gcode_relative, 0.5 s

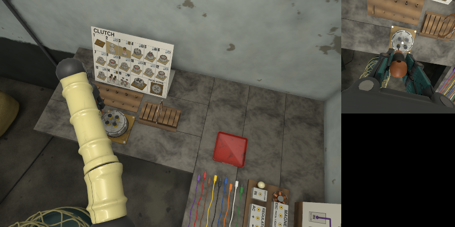R 767 -143 276, -2 0 -100, 5 -100 0, 31. Base. Camera 543 -581 1071, 37 17 -91, 41 -91 0

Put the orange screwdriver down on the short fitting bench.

G91 G1 X0.8 Y-0.6 Z1.4 A-0.1 B0.0 C-54.4 S0.5
